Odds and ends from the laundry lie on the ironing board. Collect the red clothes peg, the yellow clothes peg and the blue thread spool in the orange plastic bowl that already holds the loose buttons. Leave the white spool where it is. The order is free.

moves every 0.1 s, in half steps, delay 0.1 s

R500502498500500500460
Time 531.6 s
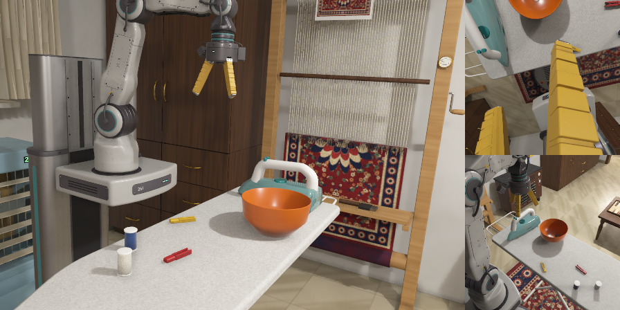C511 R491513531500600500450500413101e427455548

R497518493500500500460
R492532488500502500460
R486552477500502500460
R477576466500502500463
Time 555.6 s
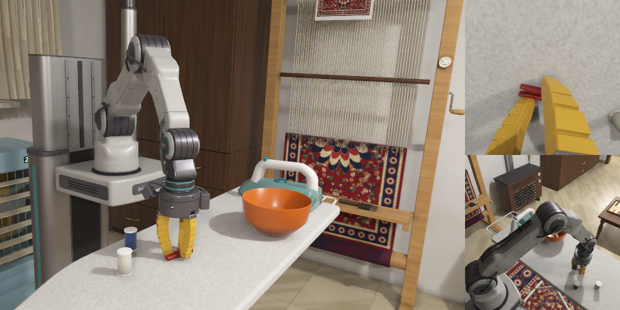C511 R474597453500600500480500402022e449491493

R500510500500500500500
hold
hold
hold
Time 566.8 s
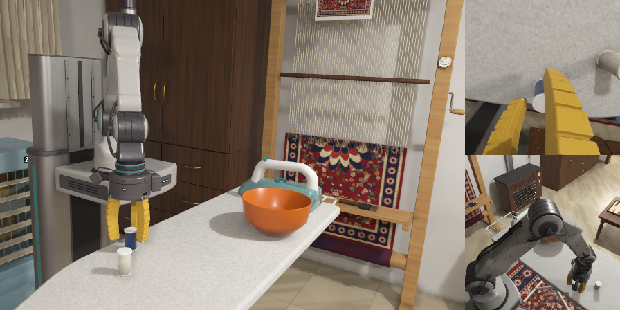C511 R446590457500600500497500400048e432479495

hold
hold
hold
hold
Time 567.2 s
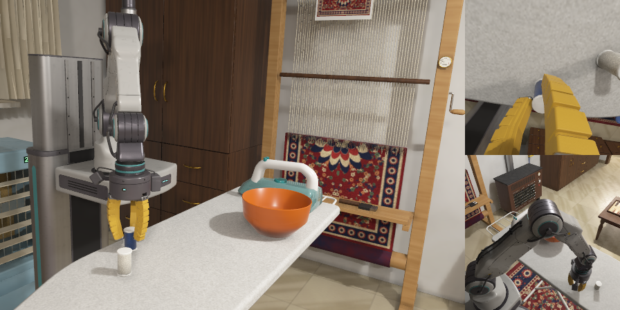C511 R446590457500600500497500400029e432479495

hold
R500504500
R500492500
R504476501
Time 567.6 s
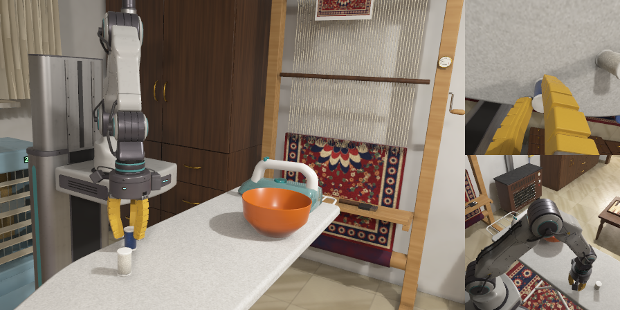C511 R446589457500600500497500400027e432479496

R508460503500500500490
R517444507
R530432513
R551434521
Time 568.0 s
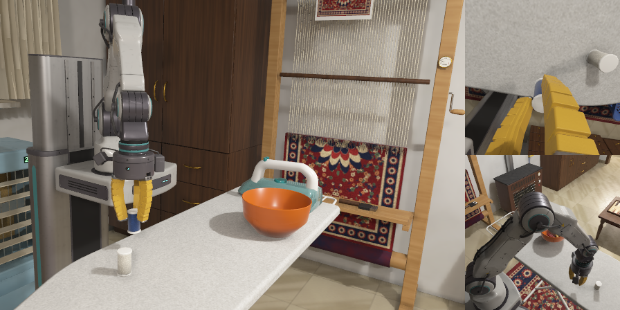C511 R449577458500600500497500400027e431473502

R572448531
R587468535
R595484537
R599496537
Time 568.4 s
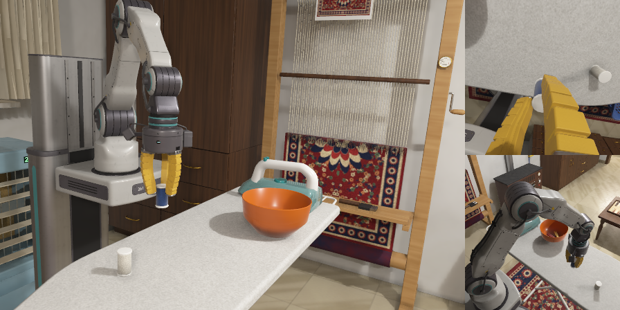C511 R465565464500600500497500400026e435468511

R599504539
R599508539
R598508541
R598508541
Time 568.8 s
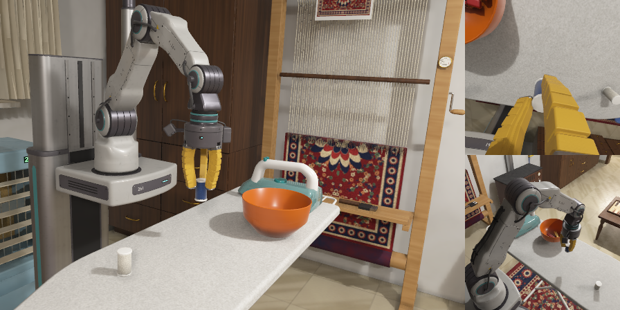C511 R487563473500600500497500400026e445471514

R596508541
R596508541
R600506542
R600504543
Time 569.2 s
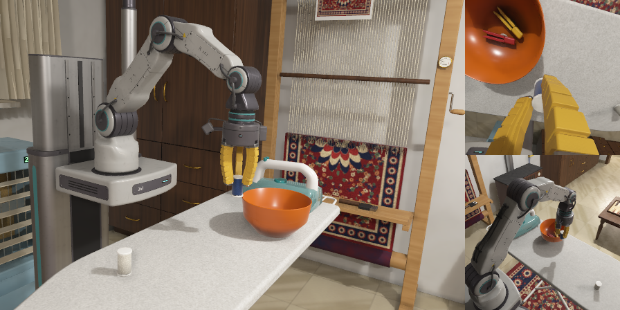C511 R509563482500600500497500400026e457477517

R598506543
R589510540
R574512531
R555510522
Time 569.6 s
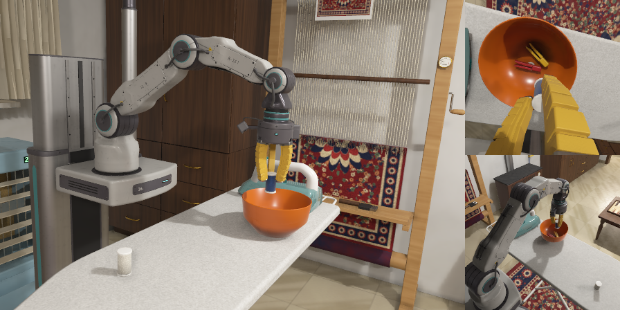C511 R529562492499600500497500400026e470487520

R536508512
R519508505
hold
R500508500
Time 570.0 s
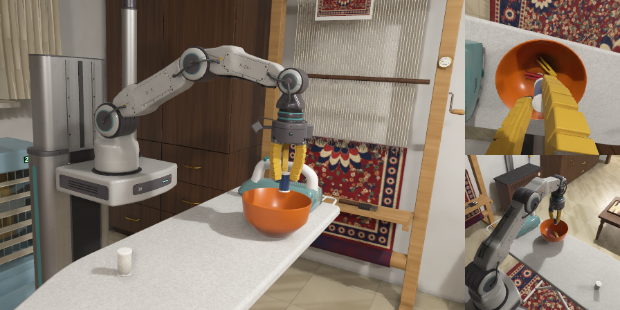C511 R537562494500600500497500400026e477494521

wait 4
R496510497
hold
hold
R498508500
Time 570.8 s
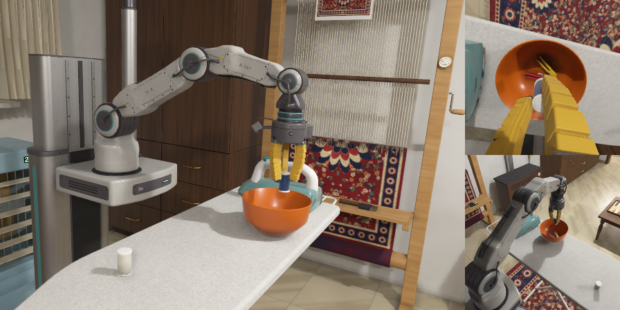C511 R536562494500600500497500400026e476494521

hold
R498510500
R498522500
R496538497
R496558497
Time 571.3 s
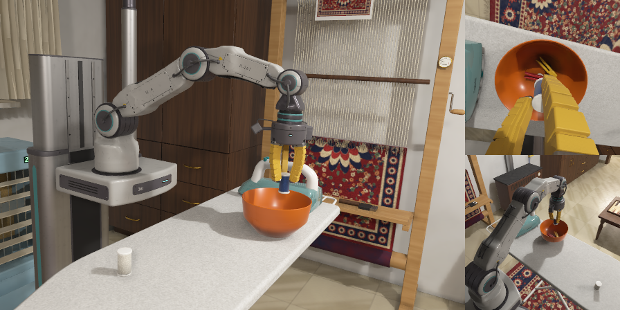C511 R536564494500600500497500400026e476494521

R496570499
R496574501
R498570502
R498562500
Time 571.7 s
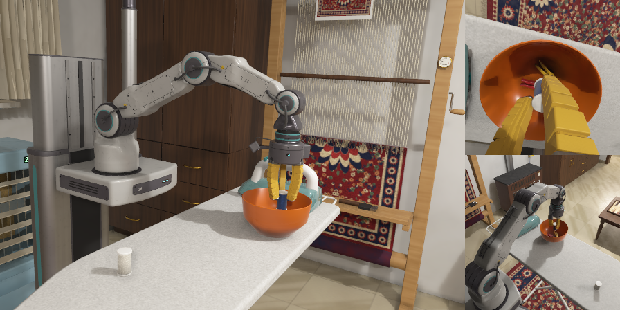C511 R536577494500600500497500400026e478497521

R496552499
R498538500
R498528498500500500518
R498518498
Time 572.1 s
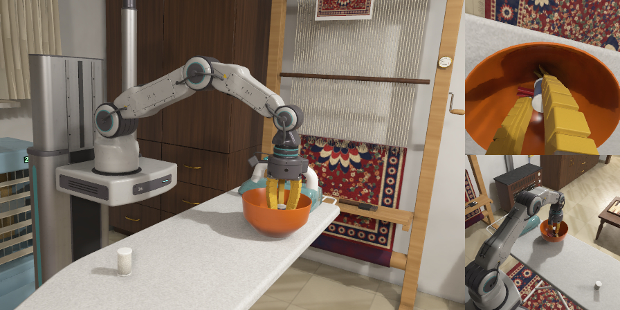C511 R536585494500600500497500400026e479500520

hold
hold
hold
hold
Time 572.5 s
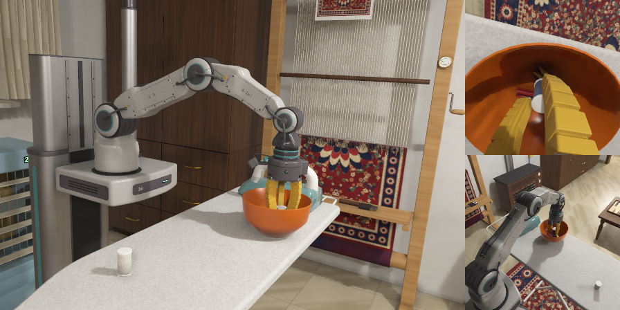C511 R536586494500600500497500400033e480501520

hold
hold
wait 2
R498496500
R500480498500500500540
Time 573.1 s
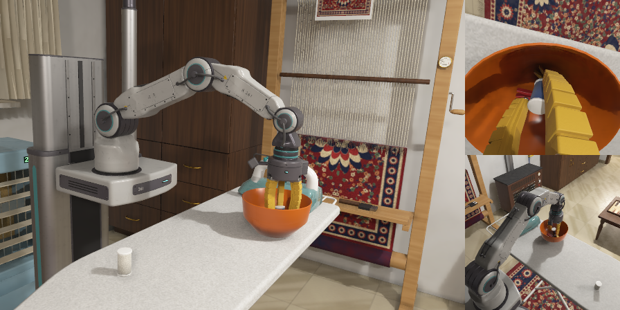C511 R536585494500600500497500400041e480501520

R500456498500500500540
R498438500500500500540
R491424503500500500540
R483424505500500500540
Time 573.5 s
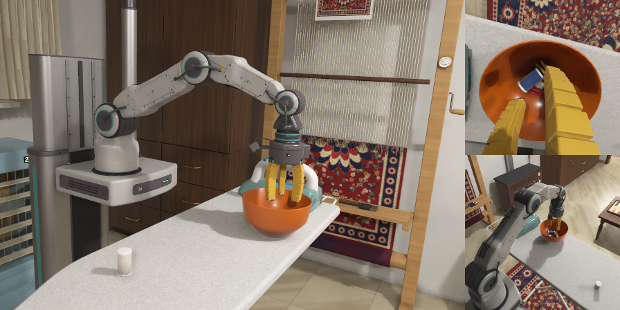C511 R536573494500600500497500400056e478497521

R478434508500500500540
R476450512
R480468511
R489484504
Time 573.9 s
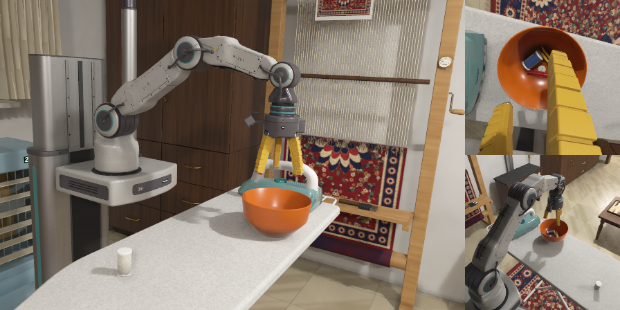C511 R531557496500600500497500400090e472487523

R494500499
hold
R498510500
hold
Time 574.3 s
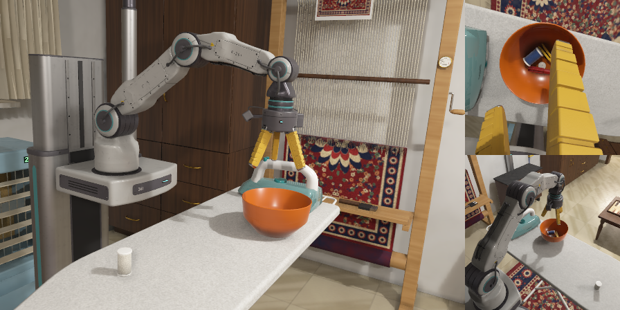C511 R530555497500600500497500400101e471485524

hold
hold
hold
hold
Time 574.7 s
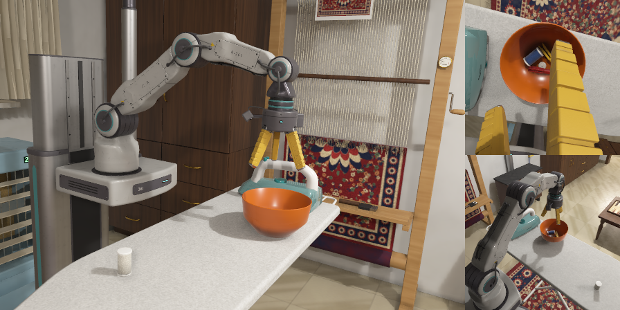C511 R530555497500600500497500400101e471485524

hold
hold
hold
hold
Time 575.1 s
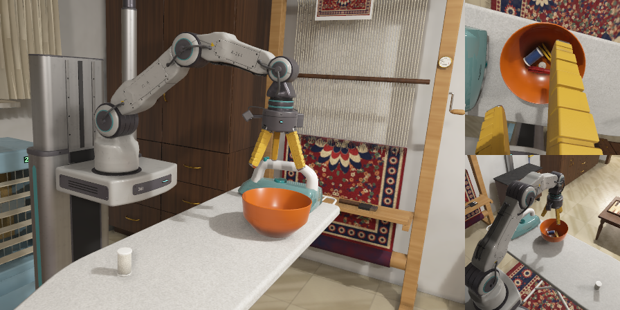C511 R530555497500600500497500400101e471485524

done
